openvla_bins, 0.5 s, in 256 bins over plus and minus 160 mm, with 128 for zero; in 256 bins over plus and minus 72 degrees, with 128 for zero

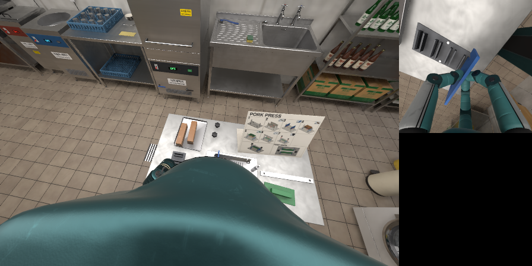R -149 225 716, 0 48 88, -18 86 -47, 1, tips 0 -13 152, 5 3 150, -6 3 149. Base. Camera 866, 0 -48 -88

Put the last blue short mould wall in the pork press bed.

175 90 110 128 135 141 51 128 128 128 128 128 128 128 128 128 128 128 128
